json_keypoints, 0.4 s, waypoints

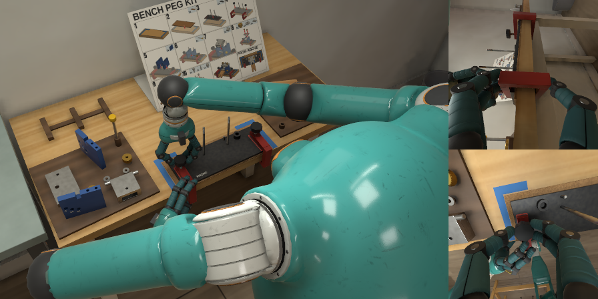R 459 118 63, 1 -1 -100, -15 -99 1, 25, tips 0 -22 145, 12 19 146, -12 22 147. L 396 123 -9, 52 -85 0, 0 0 -100, 70, tips 0 46 145, 12 -41 147, -12 -41 147. Base. Camera -203 425 934, 54 -37 -75, -53 -85 3
{"right": {"points": [457.9, 119.1, 182.8, 462.0, 140.2, 62.5, 455.2, 95.2, 63.0], "thumb": [0.0, -22.0, 145.0], "index": [11.5, 19.4, 146.2], "middle": [-11.5, 21.8, 146.9]}, "left": {"points": [333.5, 225.4, -8.7, 396.4, 123.4, -54.4, 396.5, 123.1, 36.1], "thumb": [0.0, 46.1, 145.4], "index": [11.5, -41.5, 146.6], "middle": [-11.5, -41.4, 147.1]}, "base": [0.0, 0.0, 0.000]}

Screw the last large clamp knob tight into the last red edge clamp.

{"right": {"points": [455.6, 119.2, 181.7, 441.1, 142.3, 61.4, 471.4, 94.1, 62.0], "thumb": [0.0, -29.0, 145.0], "index": [11.5, 27.9, 146.4], "middle": [-11.5, 28.4, 147.0]}, "left": {"points": [334.2, 224.9, -7.5, 397.1, 123.0, -46.0, 397.5, 122.6, 29.5], "thumb": [0.0, 19.8, 141.5], "index": [11.5, -25.8, 144.7], "middle": [-11.5, -25.5, 145.1]}, "base": [0.0, 0.1, 0.000]}
